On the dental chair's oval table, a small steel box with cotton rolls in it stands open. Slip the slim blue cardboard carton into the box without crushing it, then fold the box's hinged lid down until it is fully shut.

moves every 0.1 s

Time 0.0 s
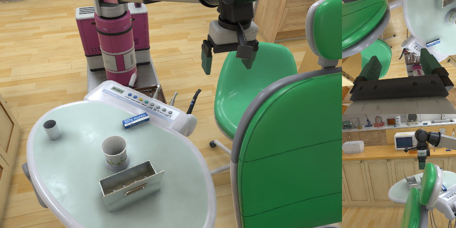C545 R536598383500600499403500477094e525558404

R499499500
R499500500500501500500
R497501501500503500500
R493504502500506500500
R489508504500509500500
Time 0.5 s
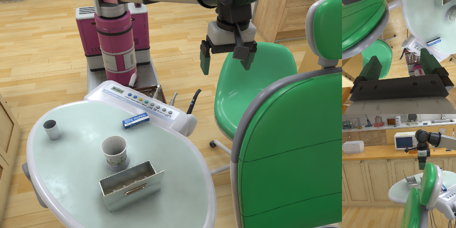C545 R535599384500600499402500482094e524559405

R485512505500512500500
R482515506500515500500
R480517507500517500500
R479518507500518499461
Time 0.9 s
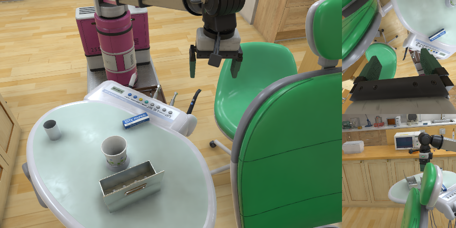C545 R529605386500600500400500500094e517565407

R475522509500518499500
R470527511500518500500
R465531512500518500500
R463532512500518500500
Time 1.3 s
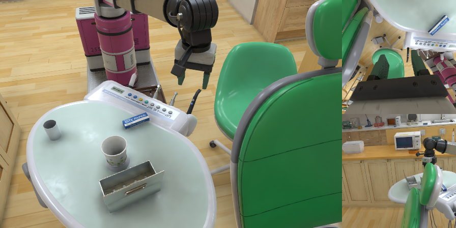C545 R515618390500600499405500530055e505576412

R464532513500518500500
R465531513501518500500
R465529512501517500500
R467528512500517500500
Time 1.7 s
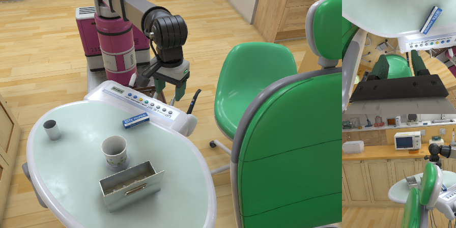C545 R500632396501600500416500554055e491589418

R467528512500518500500
R465528512500518500500
R464528513500518500500
R463529513500518500500
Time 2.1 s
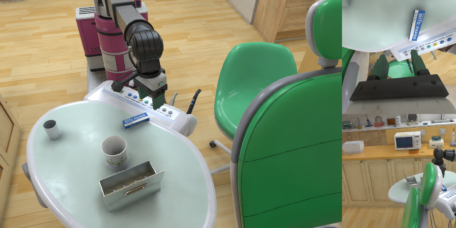C545 R485644401501600500434501575055e477601424

R466526512500516500500
R471522510500513500500
R478516508500509501500
R486510505500506501500
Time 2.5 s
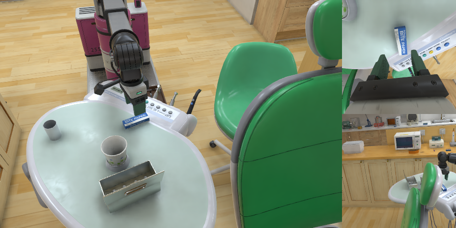C545 R472655406501600500450501587055e465610429

R492504502500503500500
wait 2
R500499500
hold
R500500500500500500497
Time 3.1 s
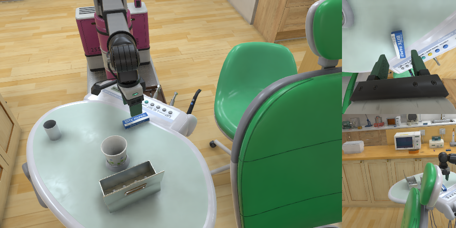C545 R470656406501600500453501588055e463612430

R500503500
R500508501
R500516501500500501497
R501521501
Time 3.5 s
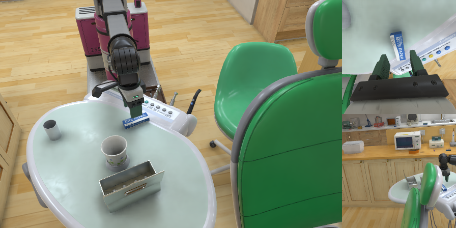C545 R470660406500600500453500588050e464615430

R501520501500500500497
R500517501500500500500
R499515500500500500497
R500514500
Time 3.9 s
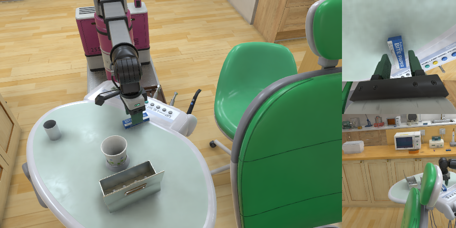C545 R470668407500600500453500588044e464623431

R500512500500500500497
R500508500
R500504500500500500497
hold
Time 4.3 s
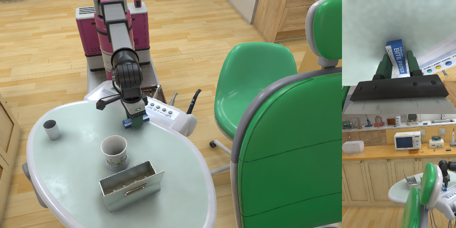C545 R471672407500600500453500588038e464626431

R500499500500500500497
hold
R500499500500500500497
hold
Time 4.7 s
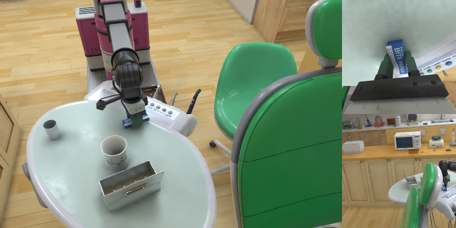C545 R471672407500600500453500588032e464626431

R500499500500500500497
hold
R499499500500500500497
hold
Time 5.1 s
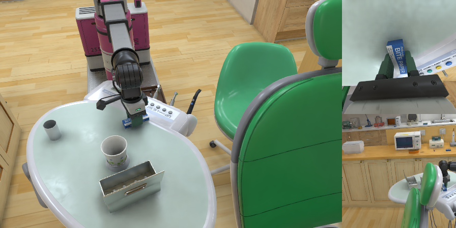C545 R471672407500600500453500588029e464626431

hold
hold
hold
hold
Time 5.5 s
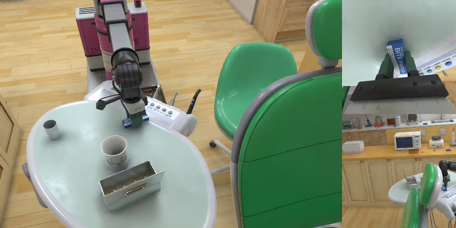C545 R470672407500600500453500588029e464626431

R500498499
hold
hold
R500498500
R500494500
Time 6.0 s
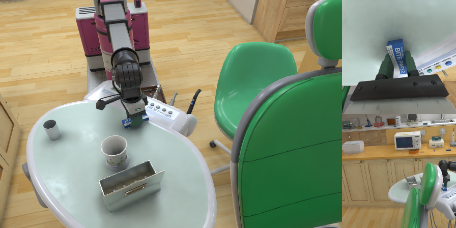C545 R471672407500600500453500588029e464626431

R500488499
R500478498
R500469495
R501462490498500499500
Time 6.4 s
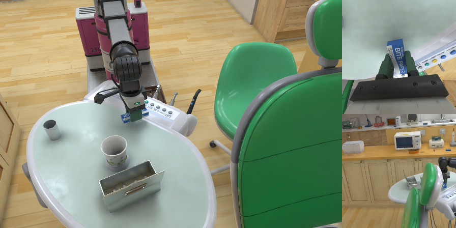C545 R471663406500600499453500588029e464618430

R503457483497500499500
R504458473497501498500
R506462462497501498500
R507472454497500498500
